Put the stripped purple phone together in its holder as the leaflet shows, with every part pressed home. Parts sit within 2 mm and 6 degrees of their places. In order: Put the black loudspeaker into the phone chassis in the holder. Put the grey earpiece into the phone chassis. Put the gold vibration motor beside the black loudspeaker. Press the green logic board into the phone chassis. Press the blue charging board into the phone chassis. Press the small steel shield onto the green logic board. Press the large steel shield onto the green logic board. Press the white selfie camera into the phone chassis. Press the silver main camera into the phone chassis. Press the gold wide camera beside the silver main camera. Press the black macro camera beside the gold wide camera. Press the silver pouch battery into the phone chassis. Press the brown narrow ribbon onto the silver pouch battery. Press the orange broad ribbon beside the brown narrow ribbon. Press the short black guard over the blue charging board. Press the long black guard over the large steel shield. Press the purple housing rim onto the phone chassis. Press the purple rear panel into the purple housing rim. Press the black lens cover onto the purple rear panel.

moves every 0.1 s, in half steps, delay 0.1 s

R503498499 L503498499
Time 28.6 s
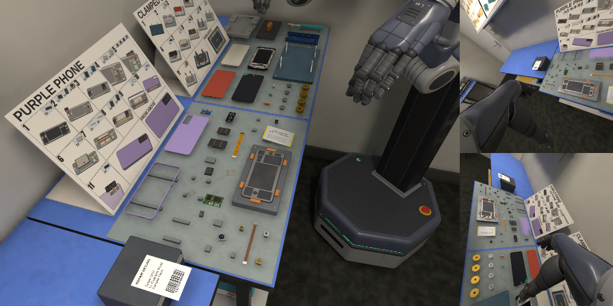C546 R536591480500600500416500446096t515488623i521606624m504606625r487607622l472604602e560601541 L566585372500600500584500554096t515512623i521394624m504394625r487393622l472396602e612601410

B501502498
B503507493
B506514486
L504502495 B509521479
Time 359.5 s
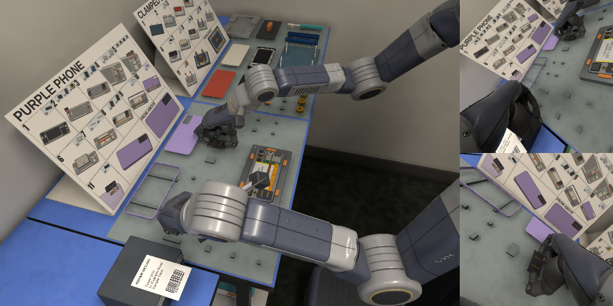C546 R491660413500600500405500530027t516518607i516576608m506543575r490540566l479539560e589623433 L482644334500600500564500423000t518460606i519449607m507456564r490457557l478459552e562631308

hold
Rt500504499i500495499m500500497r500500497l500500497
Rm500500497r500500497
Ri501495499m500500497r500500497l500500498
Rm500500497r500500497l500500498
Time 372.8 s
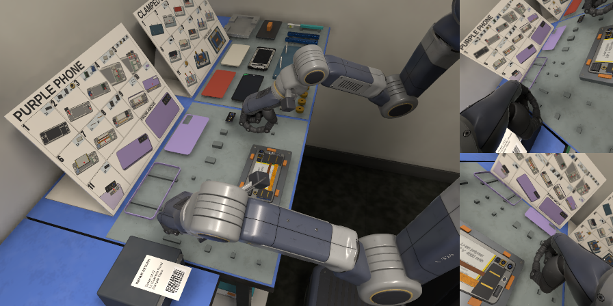C546 R516649414501600500405501530000t518539606i520550607m506544565r490542557l478541552e609633427 L482644334500600500564500423000t518460606i519449607m507456564r490457557l478459552e562631308

R475500544e483484528
R479500539
R483500534
R491500518
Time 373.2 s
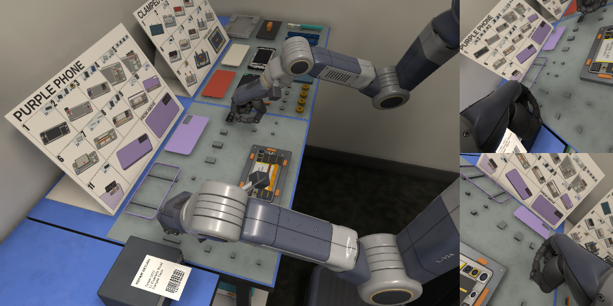C546 R511649424501600500405501530000t518539606i520550607m506544565r490542557l478541552e606630432 L482644334500600500564500423000t518460606i519449607m507456564r490457557l478459552e562631308

R500500506
hold
R503498499
hold
R503498499501500498500 Lt500500503i499498505m500501503
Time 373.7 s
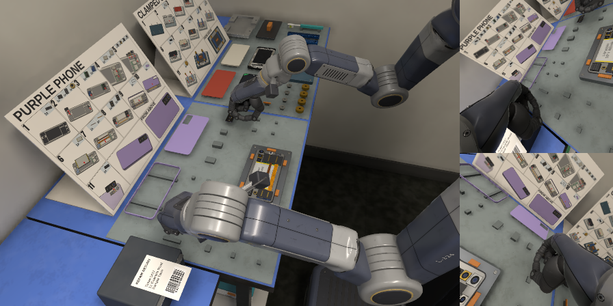C546 R510649426500600500405500530000t518539606i520550607m506544565r490542557l478541552e605629433 L482644334500600500564500423000t518460606i519449607m507456564r490457557l478459552e562631308

Lt501515514i497481516m499500524r500501501
Lt497534518i499462518m498478551r500502503l501500502
Lt495546513i504459512m498450555r500503504l501502503
Lt500536504i504468502m500439535r500501506l501502506
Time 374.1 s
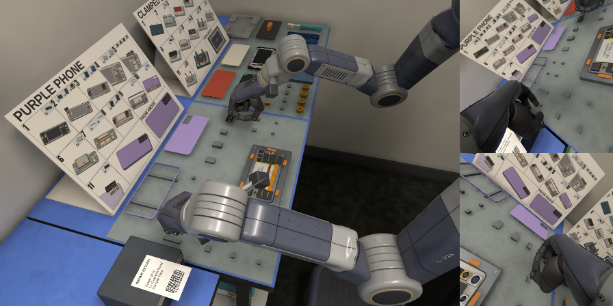C546 R510649426501600500405501530000t518539606i520550607m506544565r490542557l478541552e605629434 L482644334500600500564500423016t518474620i516430624m506456590r490459558l479459553e562631308

Lt500519499i505484498m502463511r500500505
Lt501508498i503490497m502481500
Lm501492499r500500502l500500502
hold
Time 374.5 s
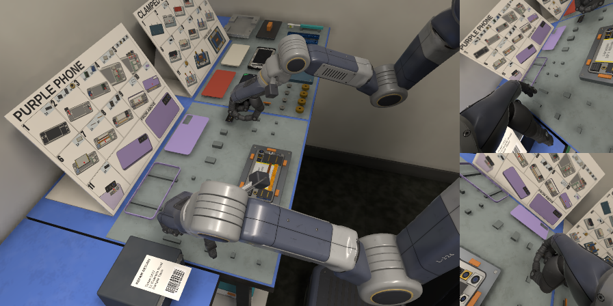C546 R510649426501600500405501530000t518539606i520550607m506544565r490542557l478541552e605629434 L482644334500600500564500423096t516510624i522398625m506399626r490460565l479461559e562631308

Lr500500501
hold
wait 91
L491500512500494500500
L482500525500488500500t500499501i500502501m500502501
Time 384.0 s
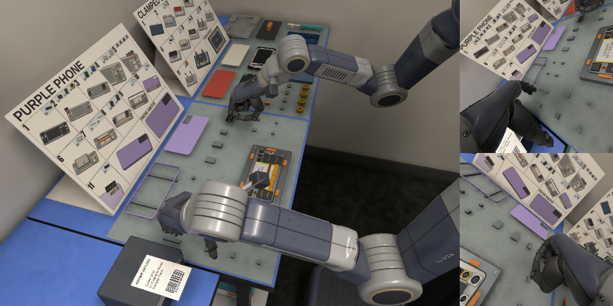C546 R510649426501600500405501530000t518539606i520550607m506544565r490542557l478541552e605629434 L482644334500600500564500423096t516512623i523394624m506393625r490460566l479461560e562631308

L477500534500484500500
L475500540500480500500t500497501i500503501m500503500
L471498543499478502500
L471500545499478502500t499497501i500503501m500502500
